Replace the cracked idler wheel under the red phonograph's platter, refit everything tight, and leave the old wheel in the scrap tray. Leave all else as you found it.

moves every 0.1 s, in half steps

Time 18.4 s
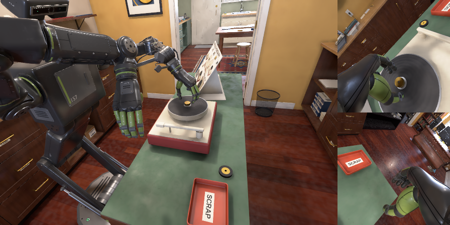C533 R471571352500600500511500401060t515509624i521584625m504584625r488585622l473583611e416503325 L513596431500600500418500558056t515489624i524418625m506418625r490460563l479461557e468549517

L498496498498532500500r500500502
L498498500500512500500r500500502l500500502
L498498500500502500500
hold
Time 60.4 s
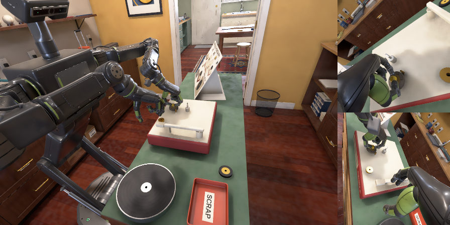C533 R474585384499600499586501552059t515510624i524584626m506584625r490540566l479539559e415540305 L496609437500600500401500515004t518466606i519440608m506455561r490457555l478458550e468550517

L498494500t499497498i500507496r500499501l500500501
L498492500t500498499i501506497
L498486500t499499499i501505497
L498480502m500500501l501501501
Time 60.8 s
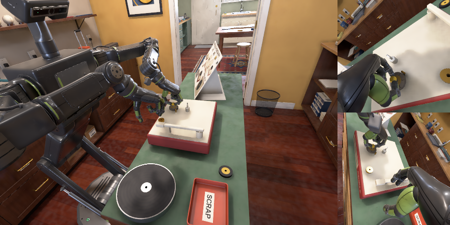C533 R474585384499600499586501552059t515510624i524584626m506584625r490540566l479539559e415540305 L496607437500600500401500515004t518467606i518440608m506455562r490457556l477458551e468550517

L496472501t499499499i501504497m500501502r500501501
L496462499r500501502l501501502
L498462500t499500500i501504498m500501502r500501502
L498472500m500500502r500501502
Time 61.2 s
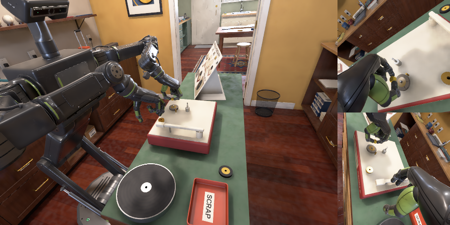C533 R474585384499600499586501552059t515510624i524584626m506584625r490540566l479539559e415540305 L496600437500600500401500515004t517467606i518440608m506456564r490458558l478459552e468547518

L498482500i500503498m500500502l501501501
Lm500500502r500501502l501501502
Lm500500502
Lt501500500
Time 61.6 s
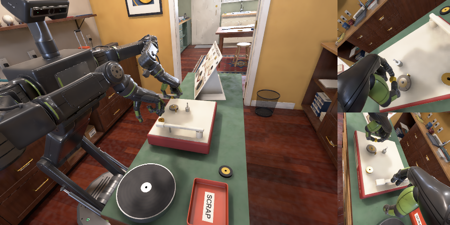C533 R474585384499600499586501552059t515510624i524584626m506584625r490540566l479539559e415540305 L496598437500600500401500515004t517467606i518440608m506456567r490459560l479460554e468546518

hold
R500498508 L499496506500504500500
R508500522 L503494519500508500500
R518502544 L509492540498512500500
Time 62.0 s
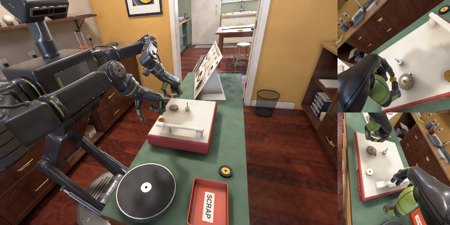C533 R475585387500600500586501552059t515510624i524584626m506584625r490540566l479539559e417540306 L497598440500600500402500519005t518468606i518440607m506456567r490459560l479460554e466546520

R528504568 L517490560498518500500e441498566
R535504586 L521490573500522500500
R536504592 L522486575500524500500
R536506592 L521484573500524500500
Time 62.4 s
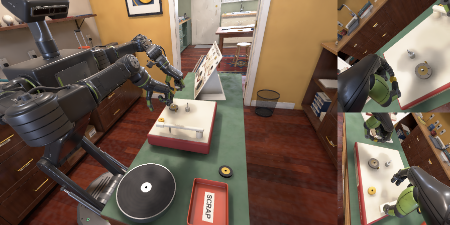C533 R483586406499600499586501552059t515510624i524584626m506584625r490540566l479539559e431539321 L502596456499600500407500535005t518468606i518440607m506456567r490459560l479460554e451547535

R536506592 L519484571500524498500t499499499i500502500
R536510592 L517484570500524498500t499498498i500504499
R535518594 L515486570500522500500t499497498
R531534583 L513490559500518500500i501505498m500500499r500499499l500499499
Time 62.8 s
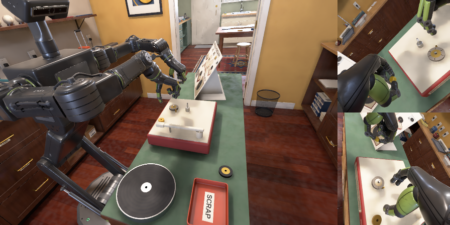C533 R491589425499600499586502552060t515510624i524584626m506584625r490540566l479539559e442540341 L505593470500600500413500549004t517467606i518440608m506456567r490459560l479460554e438549543

R526550566 L508494544500514500500t500497499m500500498r500499498
R519552542 L503494525500510500500l500499498
R508540522 Lm500500498
R502524509 Lr500500499
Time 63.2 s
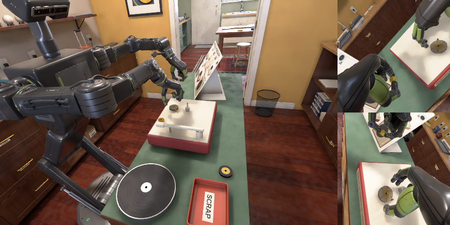C533 R495601436499600499586501552060t515510624i524584626m506584625r490540566l479539559e445546352 L507593477500600499417500556004t517467606i518440608m506456565r490458558l478459553e434550544

hold
hold
L498498500
hold
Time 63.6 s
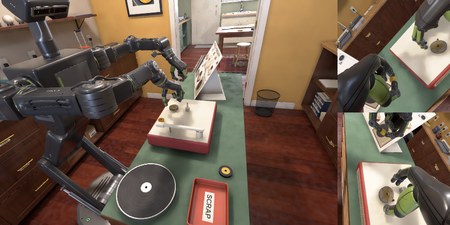C533 R495601437499600499586501552060t515510624i524584626m506584625r490540566l479539559e445547352 L507593477500600499417500556004t517467606i518440608m506456565r490458558l478459552e434550544

R498506498
R498518498e500532502 Le502500500
R500526498e500546502
R500528498e501532506
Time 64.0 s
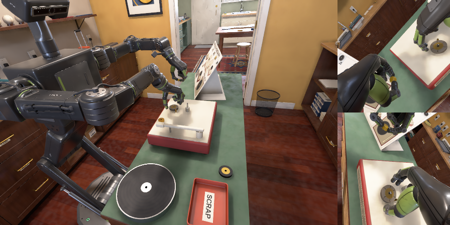C533 R496605437499600499586501552060t515510624i524584626m506584625r490540566l479539559e445553352 L507593477500600499417500556004t517467606i518440608m506456565r490458558l478459552e434550544

R500520500e499516504
R498508500e500504502
hold
hold
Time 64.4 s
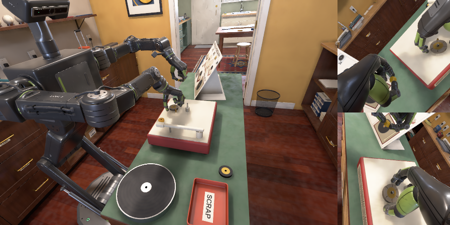C533 R496608437500600500586501552060t515510624i524584626m506584625r490540566l479539559e445555353 L507593477500600499417500556004t517467606i518440608m506456565r490458558l478459552e434550544

hold
hold
Rt500507500i500495500m500494500
Rt500512500i500489500m500488500
Rt500502500i499500500m500499500
